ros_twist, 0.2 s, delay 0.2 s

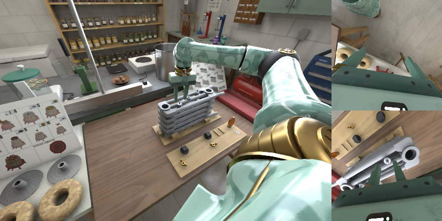R 440 -477 229, 0 0 -100, 56 83 1, 34. L 298 399 289, -1 -1 -100, -1 100 -1, 110. Base. Head -46 40. Camera 137 -61 579, 53 -55 -65, -72 -69 0

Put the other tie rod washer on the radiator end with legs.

right_twist: {linear: {x: -0.127, y: -0.111, z: -0.059}, angular: {x: -0.01, y: -0.03, z: -0.12}}
right_gripper: {position: 0.033}
left_twist: {linear: {x: 0.000, y: 0.000, z: 0.000}, angular: {x: 0.00, y: 0.00, z: 0.00}}
left_gripper: {position: 0.110}
cmd_vel: {linear: {x: 0.000, y: 0.000}, angular: {z: 0.00}}
head: {pan: 0.00, tilt: 0.00}
